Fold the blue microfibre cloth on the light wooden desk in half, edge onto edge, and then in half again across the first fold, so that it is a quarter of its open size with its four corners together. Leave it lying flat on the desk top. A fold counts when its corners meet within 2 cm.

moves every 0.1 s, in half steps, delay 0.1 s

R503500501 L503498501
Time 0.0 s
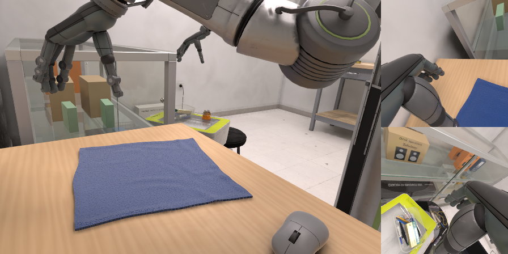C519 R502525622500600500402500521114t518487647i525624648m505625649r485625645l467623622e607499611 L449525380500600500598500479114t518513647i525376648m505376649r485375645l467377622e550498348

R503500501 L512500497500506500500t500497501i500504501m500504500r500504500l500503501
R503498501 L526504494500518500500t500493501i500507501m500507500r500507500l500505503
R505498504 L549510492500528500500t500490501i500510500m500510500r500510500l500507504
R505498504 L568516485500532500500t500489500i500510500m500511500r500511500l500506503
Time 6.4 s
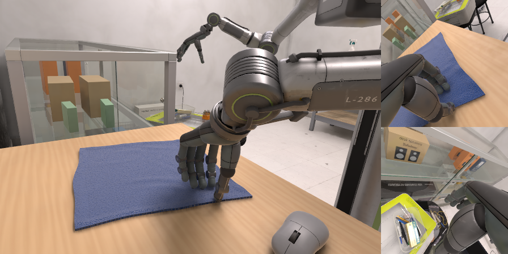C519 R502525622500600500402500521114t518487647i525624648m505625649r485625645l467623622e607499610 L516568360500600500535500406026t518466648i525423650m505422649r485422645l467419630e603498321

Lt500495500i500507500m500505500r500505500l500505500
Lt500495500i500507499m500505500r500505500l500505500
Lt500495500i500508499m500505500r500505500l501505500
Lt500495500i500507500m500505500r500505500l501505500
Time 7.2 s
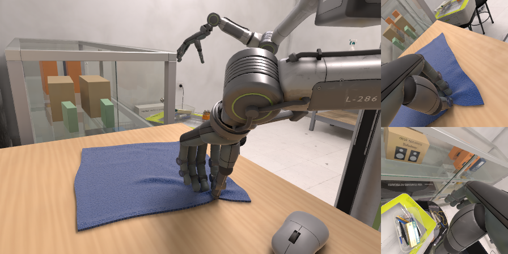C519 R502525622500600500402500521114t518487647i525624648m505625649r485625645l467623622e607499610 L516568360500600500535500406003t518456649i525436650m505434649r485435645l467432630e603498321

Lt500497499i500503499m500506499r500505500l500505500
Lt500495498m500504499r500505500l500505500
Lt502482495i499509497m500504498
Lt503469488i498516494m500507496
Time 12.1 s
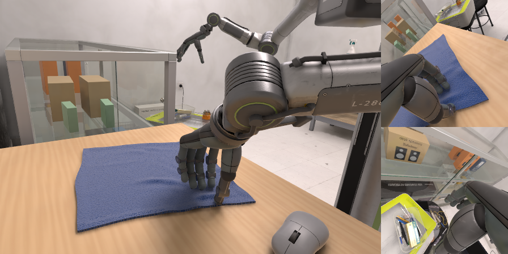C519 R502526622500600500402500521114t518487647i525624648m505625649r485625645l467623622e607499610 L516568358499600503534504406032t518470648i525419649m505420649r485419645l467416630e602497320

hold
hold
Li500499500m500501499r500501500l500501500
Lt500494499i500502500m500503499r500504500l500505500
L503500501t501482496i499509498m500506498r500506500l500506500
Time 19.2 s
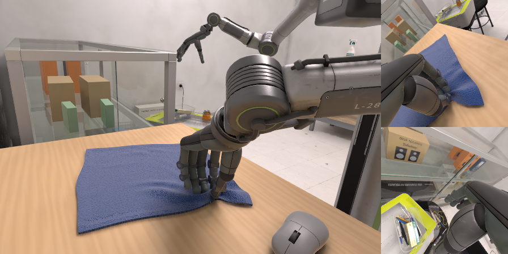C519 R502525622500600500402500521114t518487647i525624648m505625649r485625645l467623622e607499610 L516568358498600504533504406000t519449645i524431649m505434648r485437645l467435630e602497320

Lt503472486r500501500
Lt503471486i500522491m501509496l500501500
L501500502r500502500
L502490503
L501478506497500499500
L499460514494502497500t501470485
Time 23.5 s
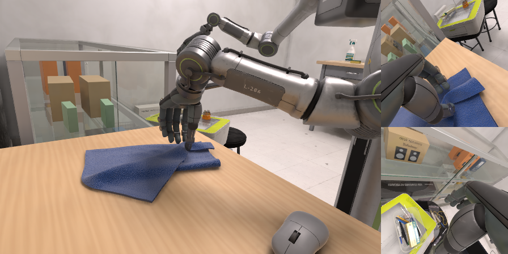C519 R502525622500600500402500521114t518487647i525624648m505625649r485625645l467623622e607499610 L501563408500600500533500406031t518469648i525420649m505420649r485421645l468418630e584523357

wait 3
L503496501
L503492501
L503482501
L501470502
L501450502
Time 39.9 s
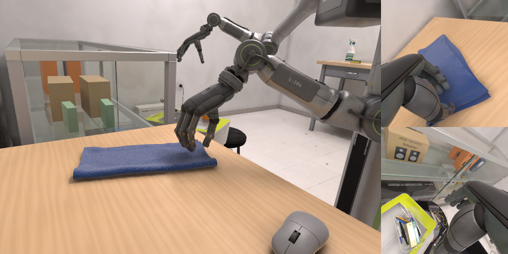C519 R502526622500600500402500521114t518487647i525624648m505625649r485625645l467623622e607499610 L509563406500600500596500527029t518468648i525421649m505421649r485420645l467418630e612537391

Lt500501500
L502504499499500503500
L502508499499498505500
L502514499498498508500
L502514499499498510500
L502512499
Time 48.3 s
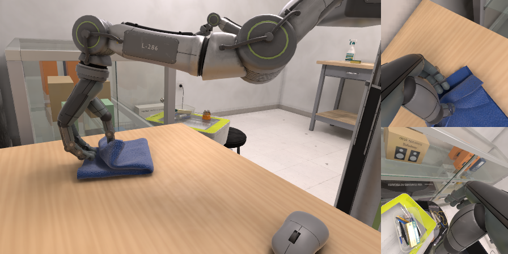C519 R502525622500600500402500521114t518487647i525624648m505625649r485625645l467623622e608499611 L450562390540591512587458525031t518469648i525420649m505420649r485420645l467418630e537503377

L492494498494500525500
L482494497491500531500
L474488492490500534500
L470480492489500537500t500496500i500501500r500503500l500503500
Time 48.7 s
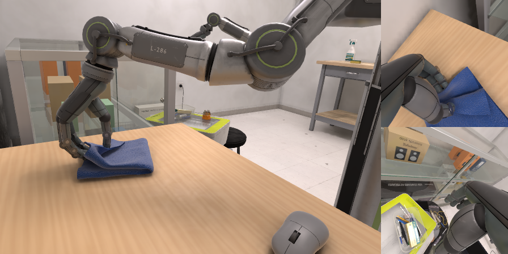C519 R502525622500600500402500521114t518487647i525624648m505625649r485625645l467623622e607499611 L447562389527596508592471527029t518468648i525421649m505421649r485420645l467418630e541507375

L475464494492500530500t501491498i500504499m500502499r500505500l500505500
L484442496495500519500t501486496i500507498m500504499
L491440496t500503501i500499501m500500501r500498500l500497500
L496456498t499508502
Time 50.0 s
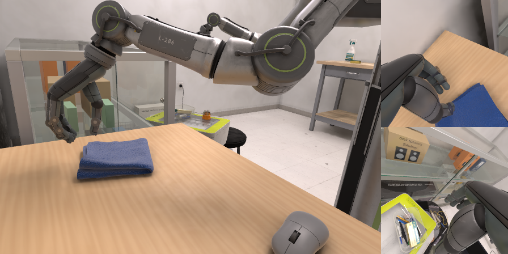C519 R502525622500600500402500521114t518487647i525624648m505625649r485625645l467623622e607499611 L442552387512599504595488527028t518467648i525421649m505421649r485421645l467418630e544508373

L506476503t500503500i500497500m500497500r500497499l500497500
L514454504t500504500i500496500m500496500r500496499
L532430502l500497500
L552420502r500498500
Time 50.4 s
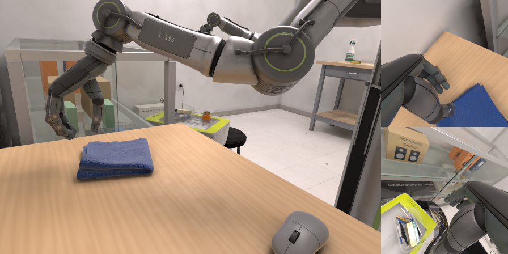C519 R502526622500600500402500521114t518487647i525624648m505625649r485625645l467623622e607499611 L442549388512599504595488527033t518469648i525419649m505419649r485418644l467416630e544508372

L573424501
L587438502
L590460503
L583478502
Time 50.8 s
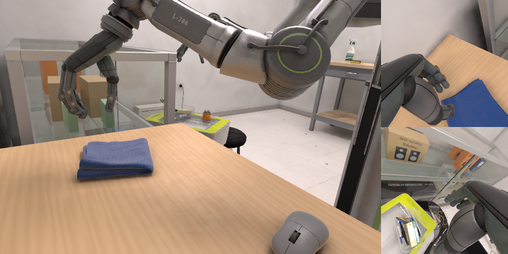C519 R502525622500600500402500521114t518487647i525624648m505625649r485625645l467623622e607499611 L452537388511599504595489528036t518471648i525417649m505417649r485417644l467414630e548509366

L564490502
L545494501
L526498501
hold
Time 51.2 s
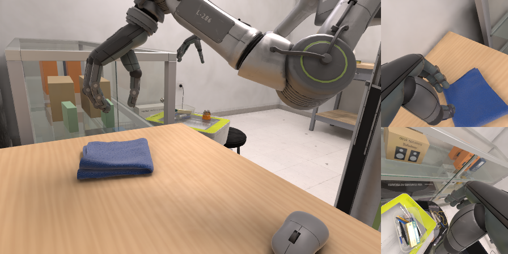C519 R502525622500600500402500521114t518487647i525624648m505625649r485625645l467623622e607499611 L464534388511599504595488528036t518471648i525417649m505417649r485417644l467414630e555512361

L505498501
hold
hold
hold
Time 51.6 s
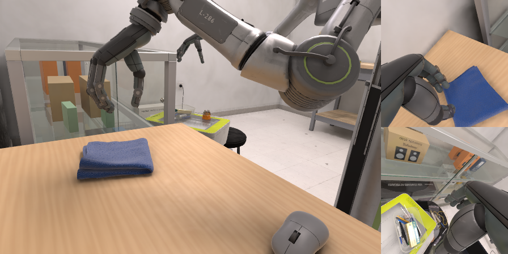C519 R502525622500600500402500521114t518487647i525624648m505625649r485625645l467623622e607499611 L465534388512599504595488527036t518471648i525417649m505417649r485417644l467414630e556512361

hold
L503498501
hold
hold
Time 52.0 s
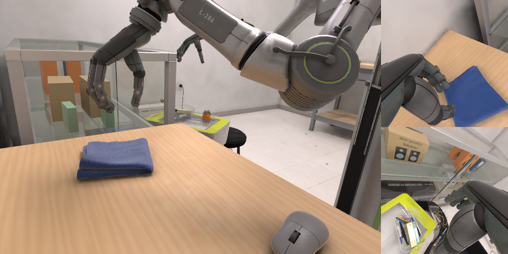C519 R502525622500600500402500521114t518487647i525624648m505625649r485625645l467623622e607499611 L465534388512599504595488527036t518471648i525417649m505417649r485417644l467414630e556512361

hold
hold
hold
hold
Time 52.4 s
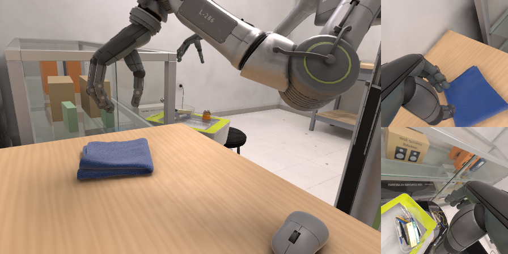C519 R502525622500600500402500521114t518487647i525624648m505625649r485625645l467623622e607499611 L465534388512599504595488527036t518471648i525417649m505417649r485417644l467414630e556512361

done
